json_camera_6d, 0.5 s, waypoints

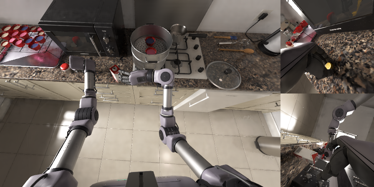R -65 -117 561, -54 -54 64, -81 55 -22, 90, tips 15 -6 124, 25 99 126, 5 99 125, -15 99 122, -38 93 107. L -435 -177 760, 0 36 93, 77 59 -23, 23, tips 15 -26 124, 22 -63 126, 5 -63 126, -11 -40 66, -27 -38 60. Base. Camera 653, 0 -36 -93
{"right": {"position": [-0.065, -0.117, 0.561], "rotation": [0.235, 0.634, 0.737, -0.805, 0.551, -0.218], "gripper": 0.090, "thumb": [0.015, -0.006, 0.124], "index": [0.025, 0.099, 0.126], "middle": [0.005, 0.099, 0.125], "ring": [-0.015, 0.099, 0.122], "little": [-0.038, 0.093, 0.107]}, "left": {"position": [-0.435, -0.177, 0.760], "rotation": [0.633, -0.721, 0.280, 0.774, 0.591, -0.228], "gripper": 0.023, "thumb": [0.015, -0.026, 0.124], "index": [0.022, -0.063, 0.126], "middle": [0.005, -0.063, 0.126], "ring": [-0.011, -0.040, 0.066], "little": [-0.027, -0.038, 0.060]}, "base": [0.000, 0.000, 0.000]}

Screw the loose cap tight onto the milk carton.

{"right": {"position": [-0.065, -0.116, 0.561], "rotation": [0.235, 0.634, 0.737, -0.805, 0.551, -0.218], "gripper": 0.091, "thumb": [0.015, -0.006, 0.124], "index": [0.026, 0.099, 0.126], "middle": [0.005, 0.100, 0.125], "ring": [-0.016, 0.099, 0.122], "little": [-0.039, 0.097, 0.105]}, "left": {"position": [-0.435, -0.177, 0.760], "rotation": [0.633, -0.721, 0.280, 0.774, 0.591, -0.228], "gripper": 0.005, "thumb": [0.017, -0.041, 0.120], "index": [0.022, -0.056, 0.124], "middle": [0.005, -0.056, 0.123], "ring": [-0.011, -0.040, 0.063], "little": [-0.027, -0.038, 0.057]}, "base": [0.000, 0.000, 0.000]}
